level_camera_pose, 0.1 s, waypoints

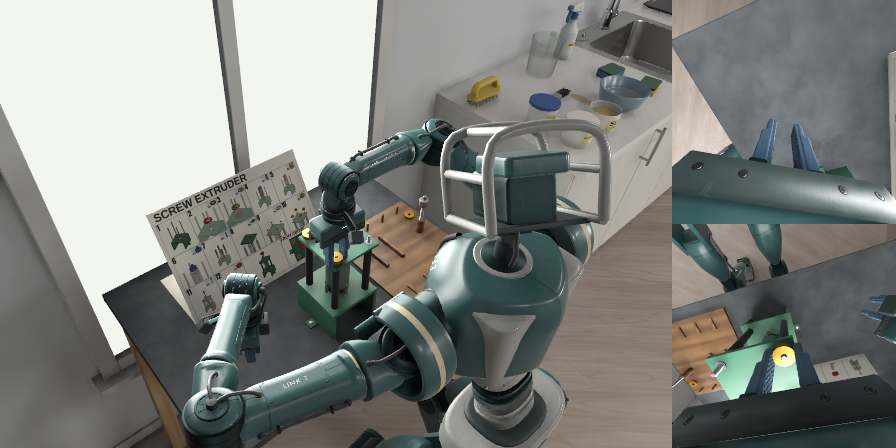R 19 840 804, 0 100 0, -79 0 -61, 27. L -164 1006 675, -1 100 1, -13 -1 99, 22. Base. Camera 1090, 1 68 73, 100 -2 0
R505710451500600500421500439027 L459751419499600501487499599022 B500500500

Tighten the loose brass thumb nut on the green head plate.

R505710451500600500402500521000 L459751419500600501487499599022
